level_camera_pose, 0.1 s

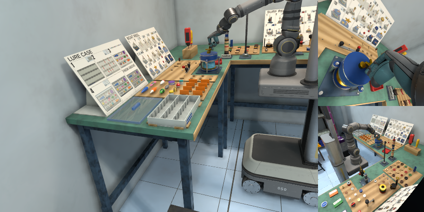R 292 288 1376, -4 100 6, -63 -7 77, 0, tips 18 37 68, 16 34 102, 5 36 63. Base. Camera 1223, -5 42 91, 99 11 0
R573572594496600506437493577000t500500500i500500500m500500500 B500500500

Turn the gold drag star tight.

R573572594496600505437493577000i498510504
